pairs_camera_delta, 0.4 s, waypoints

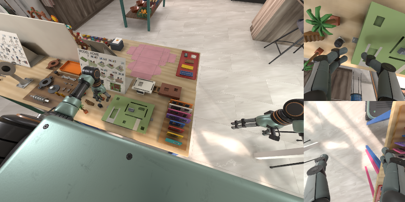R 503 146 555, 0 51 86, -96 -25 15, 126, tips 0 -75 146, 12 74 147, -12 74 147. L -356 -7 796, -4 65 76, 100 8 -2, 33, tips 0 25 145, 12 -24 147, -12 -24 147. Base. Camera 769, 0 -51 -86

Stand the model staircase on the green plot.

R: position x=+0 y=+0 z=+0 | L: position x=-89 y=-23 z=-4 rotation rx=+2.5 ry=-29.0 rz=-34.6 thumb thumb_x=+0 thumb_y=+0 thumb_z=+0 index index_x=+0 index_y=+0 index_z=+0 middle middle_x=+0 middle_y=+0 middle_z=+0 | base forward=+0 left=+0 turn_left=+0.0
